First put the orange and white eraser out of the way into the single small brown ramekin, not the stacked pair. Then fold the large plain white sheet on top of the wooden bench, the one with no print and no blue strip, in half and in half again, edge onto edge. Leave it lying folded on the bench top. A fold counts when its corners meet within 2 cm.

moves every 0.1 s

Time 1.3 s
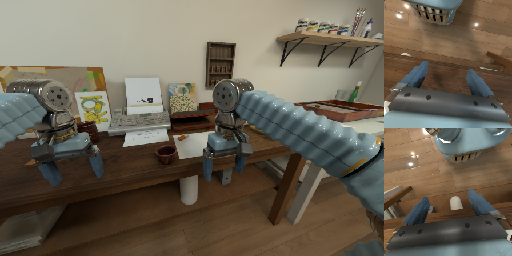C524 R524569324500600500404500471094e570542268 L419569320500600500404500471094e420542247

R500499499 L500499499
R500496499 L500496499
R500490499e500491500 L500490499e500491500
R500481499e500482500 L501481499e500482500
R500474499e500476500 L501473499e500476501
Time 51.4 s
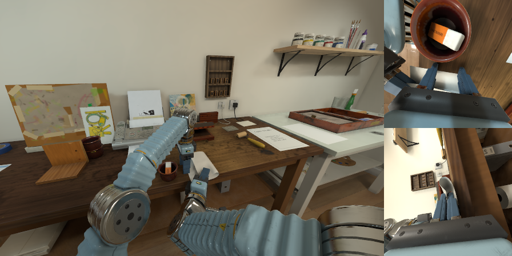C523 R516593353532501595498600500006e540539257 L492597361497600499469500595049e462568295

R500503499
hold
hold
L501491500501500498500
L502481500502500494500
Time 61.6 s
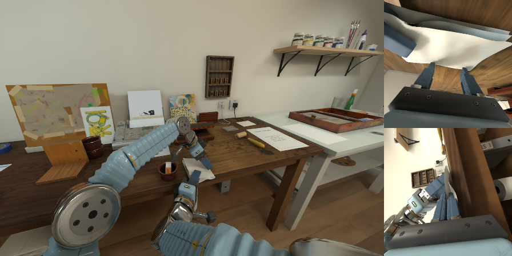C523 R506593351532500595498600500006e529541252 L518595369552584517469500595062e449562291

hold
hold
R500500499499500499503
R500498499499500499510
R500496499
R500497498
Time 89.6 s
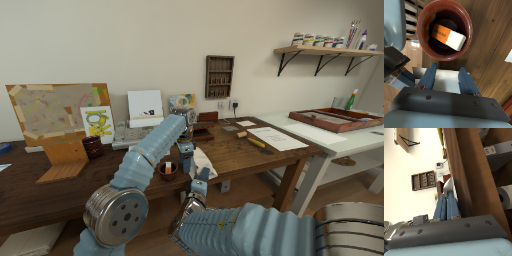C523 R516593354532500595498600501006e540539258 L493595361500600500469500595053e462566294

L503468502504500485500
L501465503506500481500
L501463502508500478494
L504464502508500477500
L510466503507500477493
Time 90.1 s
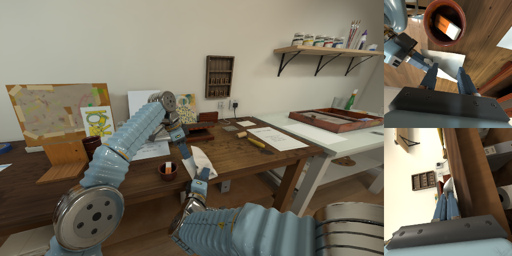C523 R516593354532500595498600501006e540539259 L495577362535593512469500595045e452561290

L520472506507500478500
L526479508506500481500
L520488506504500487500
hold
hold
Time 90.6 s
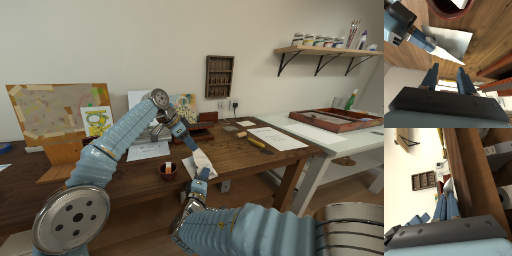C523 R516593354532500595498600501006e540539258 L502570365554582518469500595045e446560288

L501499500
hold
hold
hold
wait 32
L488505493497500509500
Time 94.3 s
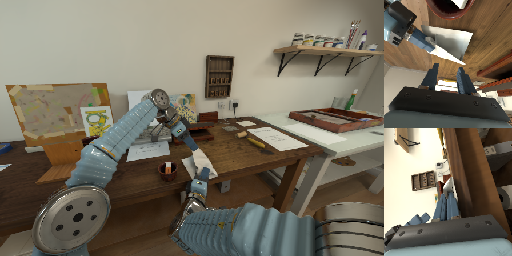C523 R516593354532500595498600501006e540539258 L502571365554582517469500595045e446560288

R502502500499501501500 L478512486494500519503
R500498500498501504500 L479518485493500524500
R498493499497500508500 L487520488493500523500
R495489498496500513500 L494514492495500516500
R493487496495500518500
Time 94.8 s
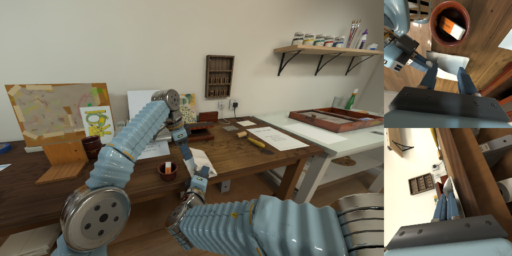C523 R515591353532509594485599496006e548539261 L494578359525596508469500595048e454562290

R491486496494500520500
R490488496493500521500e557518564 L500499499
R490490496493500522500e549524568
R492490497494500522500
R496491497497501514500
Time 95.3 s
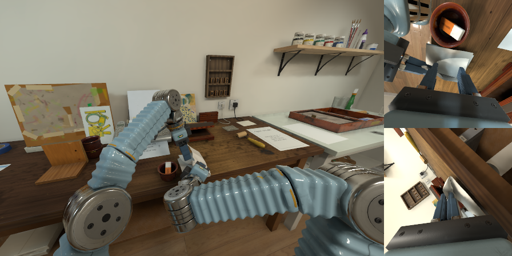C523 R510586352524531592451586484006e571548287 L494578359524597508469500595048e455562290

R498495498
R499498498500500501500
hold
hold
hold
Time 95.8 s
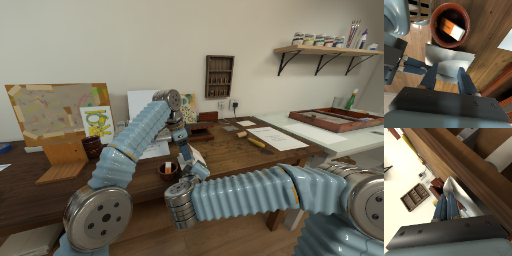C523 R510586352524532592449585484006e573549289 L494578359524597508469500595048e455562290

hold
hold
hold
R499498499
hold
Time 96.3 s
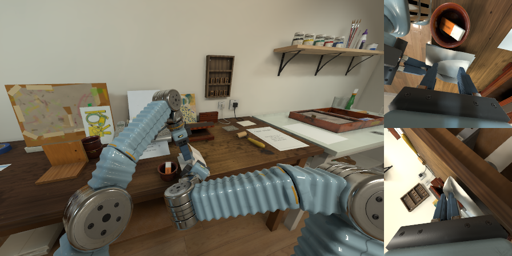C523 R510586352524532592449585484006e573549289 L494578359524597508469500595048e455562290

hold
hold
hold
hold
hold
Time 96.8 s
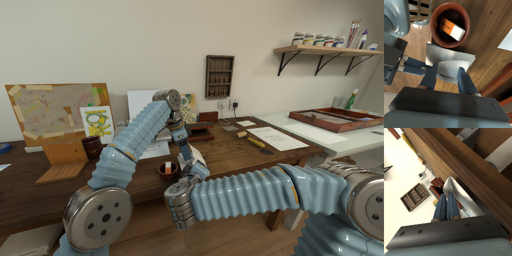C523 R510586352524532592449585484006e573549289 L494578359524597508469500595048e455562290

hold
hold
hold
hold
hold
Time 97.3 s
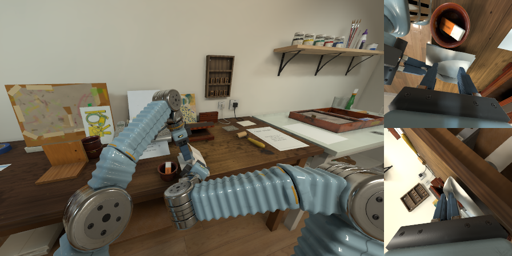C523 R510586352524532592449585484006e573549289 L494578359524597508469500595048e455562290

hold
hold
hold
hold
hold
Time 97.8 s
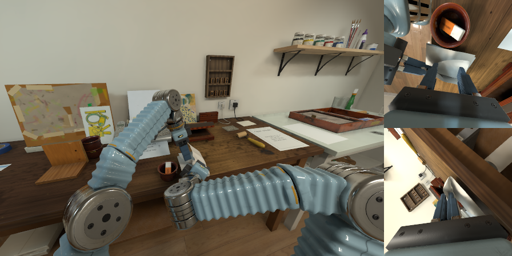C523 R510586352524532592449585484006e573549289 L494578359524597508469500595048e455562290

hold
hold
hold
hold
hold
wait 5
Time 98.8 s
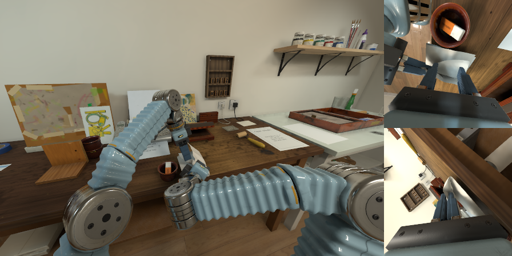C523 R510586352524532592449585484006e573549289 L494578359524597508469500595048e455562290

hold
hold
hold
R503499500500500501500
R507498502499500503500
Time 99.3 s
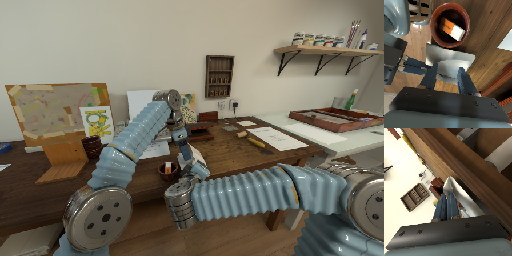C523 R510586352524532592449585484006e573549289 L494578359524597508469500595048e455562290

R509498503499500504500
R510497502499501504500
R509497502499500504500
R509498502499500504500
R506498501
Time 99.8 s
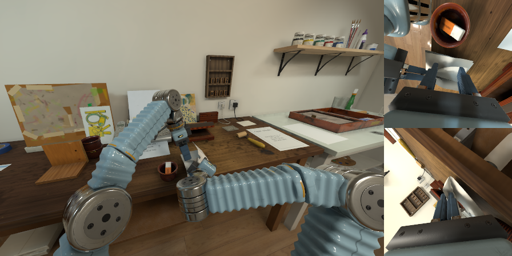C523 R515585354521536591443580481006e582556296 L495578359524597508469500595048e455562290

hold
hold
hold
hold
hold
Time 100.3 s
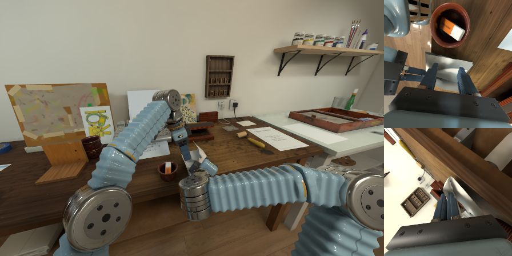C523 R515585354521536591443580481006e582557297 L494578359524597508469500595048e455562290

hold
hold
hold
hold
hold
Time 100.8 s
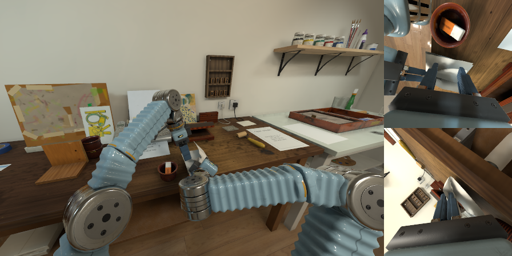C523 R515585354521536591443580481006e582557297 L494578359524597508469500595048e455562290

hold
hold
hold
hold
hold
hold
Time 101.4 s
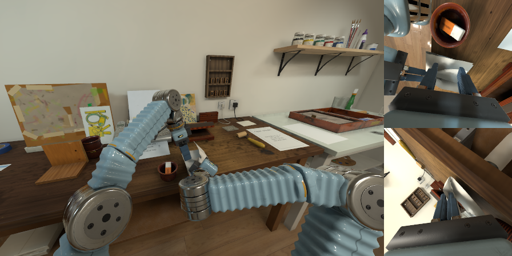C523 R515585354521536591443580481006e582557297 L494578359524597508469500595048e455562290

hold
hold
hold
hold
hold
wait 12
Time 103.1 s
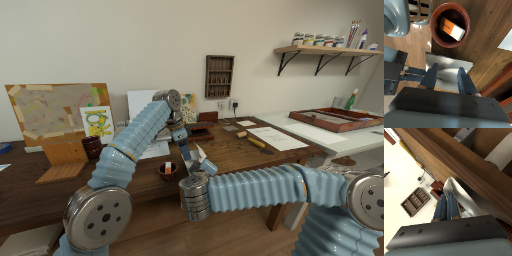C523 R515585354521536591443580481006e582557297 L494578359524597508469500595048e455562290

hold
hold
hold
hold
hold
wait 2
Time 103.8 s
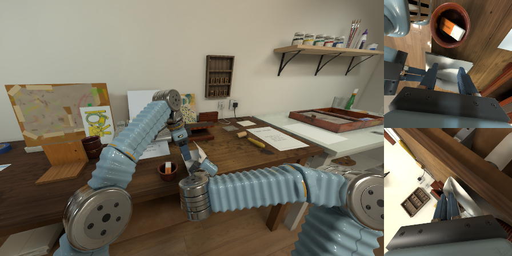C523 R515585354521536591443580481006e582557297 L494578359524597508469500595048e455562290

hold
hold
hold
hold
hold
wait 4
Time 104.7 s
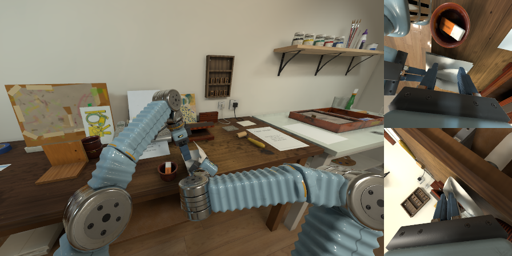C523 R515585354521536591443580481006e582557297 L494578359524597508469500595048e455562290

hold
hold
hold
hold
hold
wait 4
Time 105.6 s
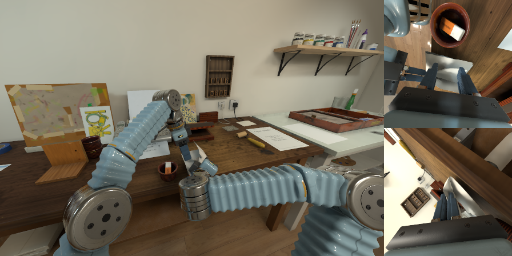C523 R515585354521536591443580481006e582557297 L494578359524597508469500595048e455562290

hold
hold
hold
hold
hold
hold
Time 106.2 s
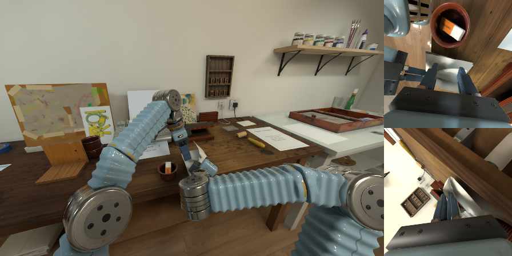C523 R515585354521536591443580481006e582557297 L494578359524597508469500595048e455562290

hold
hold
hold
hold
hold
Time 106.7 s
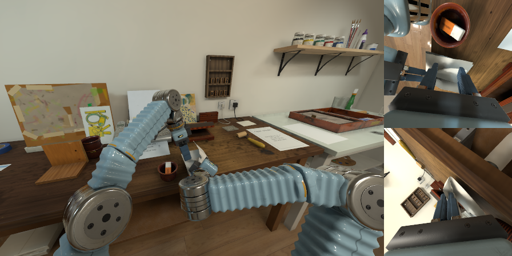C523 R515585354521536591443580481006e582557297 L494578359524597508469500595048e455562290

hold
hold
hold
hold
hold
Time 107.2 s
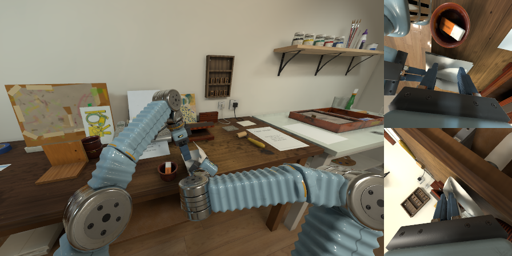C523 R515585354521536591443580481006e582557297 L494578359524597508469500595048e455562290

hold
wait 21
L496509500498500507500
L493519501495500514503
L494525501494500517500
L494523500495500515500
